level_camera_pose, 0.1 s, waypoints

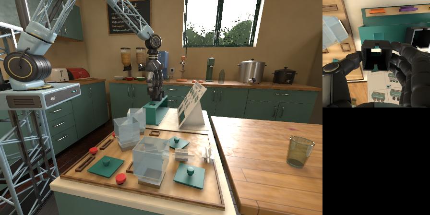R -48 147 965, 1 100 0, 34 -1 94, 60, tips 0 -42 176, 30 41 178, 0 41 178, -30 41 178. Base. Camera 394, 0 28 96, 100 -1 0
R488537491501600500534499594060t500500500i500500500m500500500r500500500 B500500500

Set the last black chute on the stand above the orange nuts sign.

R485545496501600501523498597045t500526493i500484497m500484497r500484497
